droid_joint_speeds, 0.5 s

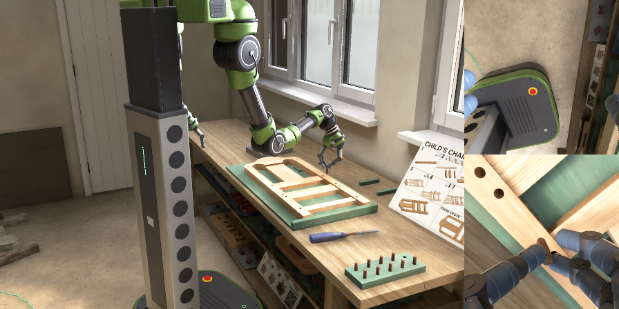R joints -5 18 86 -27 -87 -127, 591 -210 97, -12 9 -99, -62 77 15, 4, tips 0 -5 143, 12 20 147, -12 12 146. L joints 58 -20 129 39 -97 111, 276 401 114, -1 0 -100, 94 -35 -1, 111, tips 0 65 146, 12 -63 147, -12 -63 147. Torso joints 601. Base. Camera -853 -1361 774, 59 74 -32, 78 -63 -3

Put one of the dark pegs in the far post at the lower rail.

[-0.06, 0.05, -0.11, 0.00, 0.07, 0.01, 1.00, 0.000, 0.000, 0.000, 0.000, 0.000, 0.000, 0.000, 0.000, 0.000, 0.00, 0.00, 0.00, 0.00, 0.00, 0.00, 0.12, 0.000, 0.000, 0.000, 0.000, 0.000, 0.000, 0.000, 0.000, 0.000, 0.000, 0.000, 0.000, 0.000]
